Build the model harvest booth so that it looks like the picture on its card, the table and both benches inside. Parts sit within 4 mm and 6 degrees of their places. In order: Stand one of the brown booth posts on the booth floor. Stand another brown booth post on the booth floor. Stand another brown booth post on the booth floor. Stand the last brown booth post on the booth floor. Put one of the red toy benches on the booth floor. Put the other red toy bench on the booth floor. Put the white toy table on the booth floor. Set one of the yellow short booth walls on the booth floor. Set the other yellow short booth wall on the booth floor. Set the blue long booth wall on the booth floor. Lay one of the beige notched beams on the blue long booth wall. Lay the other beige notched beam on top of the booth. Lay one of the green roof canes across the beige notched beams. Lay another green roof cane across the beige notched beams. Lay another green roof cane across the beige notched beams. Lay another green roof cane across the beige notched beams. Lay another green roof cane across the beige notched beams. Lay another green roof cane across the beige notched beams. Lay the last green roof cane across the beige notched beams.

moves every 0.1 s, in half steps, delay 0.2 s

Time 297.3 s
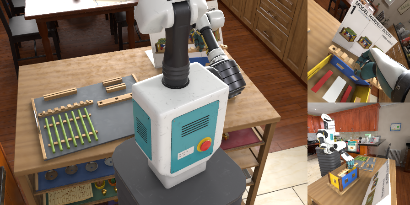C539 R554718620500600500475500597014t515532625i521562625m504561625r487559622l473559610e565691520

B500500500
R498496496
R497498498
R494502498500502500500
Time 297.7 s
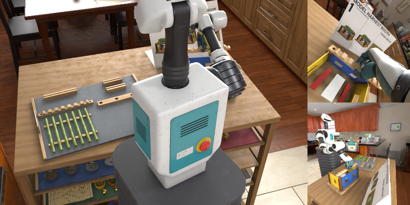C539 R555718620500600500475500597014t515532625i521562625m504561625r487559622l473559610e565691519

R493504499t500519493i499491496r501495498
R490504500500502500500
R490502500
R490502500500502500500
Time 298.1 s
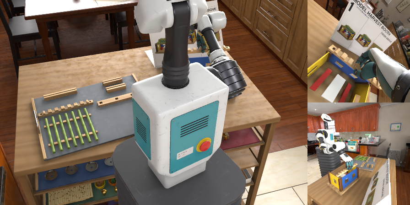C539 R554720620500600500476500597014t515533625i521563625m504561625r488559622l473559610e564691520

R493504499
R493504499500502500500
R493506499
R494506498
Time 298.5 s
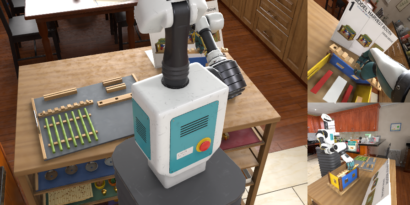C539 R552722621500600500477500597014t515533624i520563624m504561625r488559621l473559610e562692520

R497504498
R500502497
hold
hold
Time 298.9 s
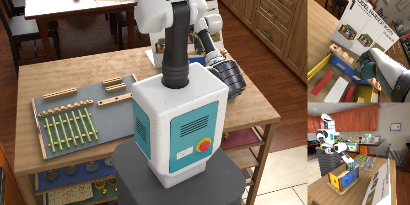C539 R551724622500600500478500598014t515533624i520563624m504561625r488559621l473559610e561692520

hold
R499494494501498498500t500522492i500488497m500494498
R501494493501494496500t502530486i500483494m500491496r500494497
R501496493t502532486i500482494
Ri500481493m501491496
